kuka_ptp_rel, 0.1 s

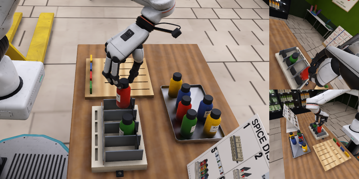R joints -1 25 85 -65 129 105, 541 -85 1036, 0 -2 -100, -86 -50 1, 25, tips 21 42 176, 34 88 178, 9 88 178, -15 61 79, -31 60 72. Torso joints 505. Base. Camera 534 -839 1644, 5 76 -65, 100 -1 6

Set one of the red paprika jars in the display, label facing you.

PTP_REL {A1 -0.02, A2 0.36, A3 0.31, A4 0.70, A5 -1.02, A6 0.88}
GRIP(10.2)
